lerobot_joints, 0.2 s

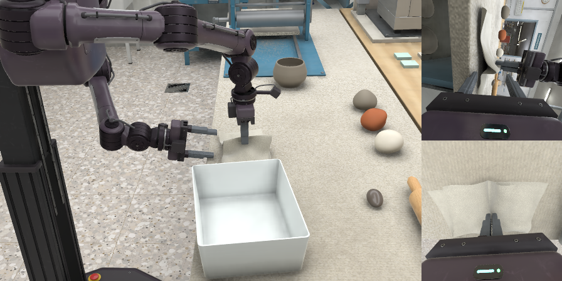R joints 85 -12 -116 54 -66 10 -26, 500 84 52, 0 0 -100, 10 -100 0, 2. L joints -12 16 -65 93 71 -1 -76, 404 71 45, 98 10 -17, 17 2 99, 65. Torso joints 840. Camera 516 -1153 721, -8 88 -48, 100 7 -5
{"right_j1.pos": 84.5, "right_j2.pos": -12.2, "right_j3.pos": -116.0, "right_j4.pos": 54.1, "right_j5.pos": -66.4, "right_j6.pos": 9.5, "right_j7.pos": -26.1, "right_grip.pos": 2, "left_j1.pos": -11.6, "left_j2.pos": 16.0, "left_j3.pos": -64.7, "left_j4.pos": 93.1, "left_j5.pos": 70.5, "left_j6.pos": -0.9, "left_j7.pos": -75.7, "left_grip.pos": 59, "t1.pos": 840.1}

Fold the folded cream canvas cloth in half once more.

{"right_j1.pos": 84.7, "right_j2.pos": -12.1, "right_j3.pos": -115.9, "right_j4.pos": 54.3, "right_j5.pos": -66.5, "right_j6.pos": 9.5, "right_j7.pos": -26.1, "right_grip.pos": 0, "left_j1.pos": -11.5, "left_j2.pos": 16.0, "left_j3.pos": -64.7, "left_j4.pos": 93.1, "left_j5.pos": 70.5, "left_j6.pos": -0.9, "left_j7.pos": -75.6, "left_grip.pos": 58, "t1.pos": 840.1}
